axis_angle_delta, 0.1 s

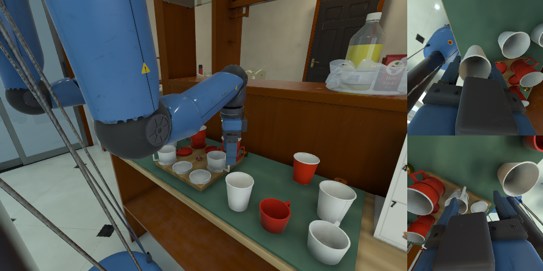R 423 -158 120, 0 0 -100, -76 -65 0, 82. L 361 212 163, 0 1 -100, 93 -36 0, 64. Base. Camera -3 -444 393, 68 63 -38, 67 -74 -2

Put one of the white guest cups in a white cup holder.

right position: -2.0 -5.6 0.0; rotation: -0.04 0.04 -1.00 4.6
left position: 0.0 -4.9 0.5; rotation: -0.07 0.00 -1.00 9.3; gripper: 6.3
